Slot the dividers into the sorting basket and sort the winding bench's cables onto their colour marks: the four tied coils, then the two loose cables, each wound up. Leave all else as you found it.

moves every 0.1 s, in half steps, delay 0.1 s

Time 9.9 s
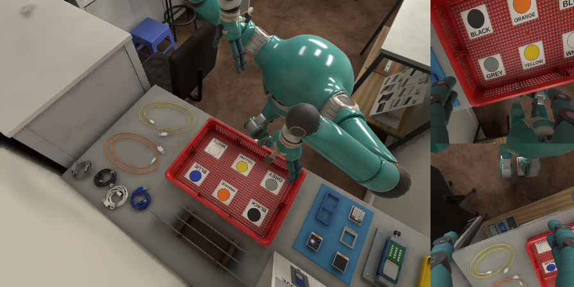C563 R511643410500600500558500418126t500425646i512574647m488574647e481621468 L546662316500600500442500582126t500575645i512426647m488426647e607639291

hold
R500498500 L500498500
R502490501e502490501 L500490500e502490501
R502480501e505478504 L502480501e503478503
R502470501e506470505 L502470501e505470504
R502464501e507464504 L502462501e503464505
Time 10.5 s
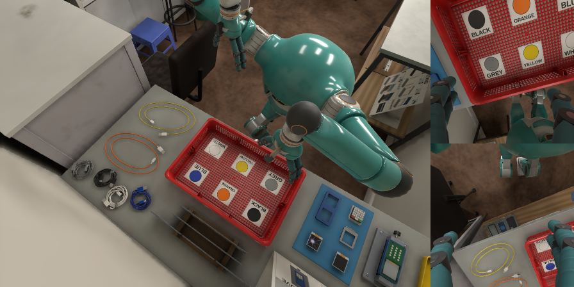C563 R511640410500600500558500418126t500425646i512574647m488574647e482617469 L546659316500600500442500582126t500575645i512426647m488426647e607635292

R500456500e509458502 L500454500e502458507
R500450500499500502500e510456501 L500448500499500502500e499456507
R500450500e510456501 L500452500e500458506
R500456500e509458502 L500458500e502458504
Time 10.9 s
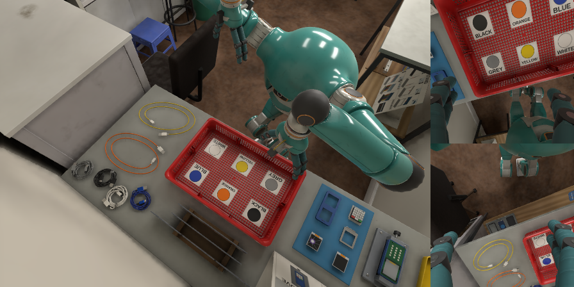C563 R511631410500600500558500418126t500425646i512574647m488574647e483610469 L546650316500600500442500581126t500575645i512426647m488426647e607628293

R500460500e507458504 L500460500e503458505
R500460500e507458504 L500458500e502458504
R500456500e507456504 L500456500e502458504
R500456500e507456504 L500456500e503456505
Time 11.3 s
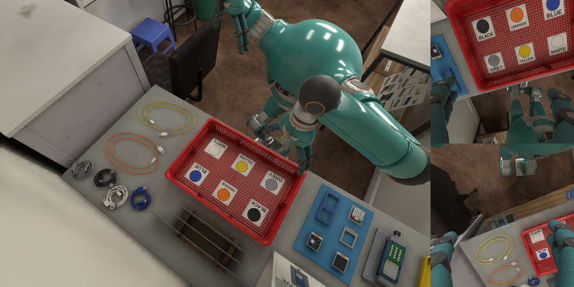C563 R511621410499600499558500418126t500425646i512574647m488574647e485601470 L546640316499600499442500581126t500575645i512426647m488426647e608619294

R502456501e509456502 L500454500e502454507
R502458501e507458504 L500458500e503458505
R502460501e506458502 L502460501e503460505
R500456500e507456504 L502456501499500502500e503456505
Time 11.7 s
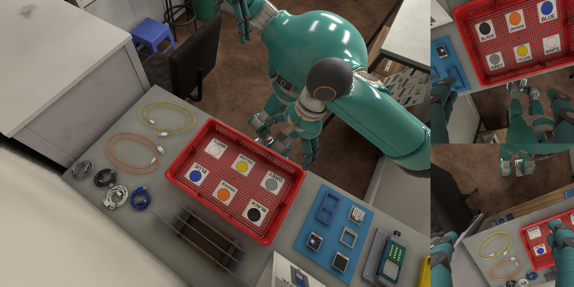C563 R511612411499600499558500418126t500425646i512574647m488574647e487592470 L546631316499600500442500581126t500575645i512426647m488426647e608609296

R500454500499500502500e510454503 L500452500e503454505
R502456501e507456504 L500456500e503456505
R502456501e507456504 L502458501e503456505
R502456501e509454505 L502454501e505454507
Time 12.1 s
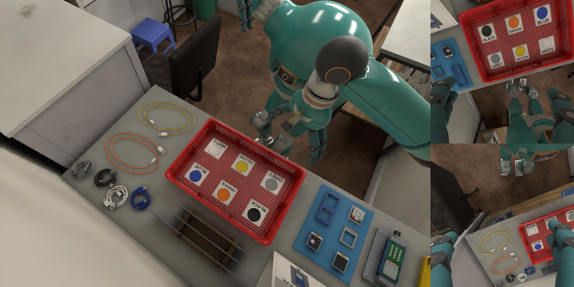C563 R512601411499600499558500418126t500425646i512574647m488574647e489580471 L546620316499600499442500581126t500575645i512426647m488426647e609597297

R502456501e509456505 L502454501e503454508
R502456501e510456503 L502456501e503456508
R502456501499500502500e512456505 L500458500499500502500e505458510
R503460500e512458505 L500458500e507458511
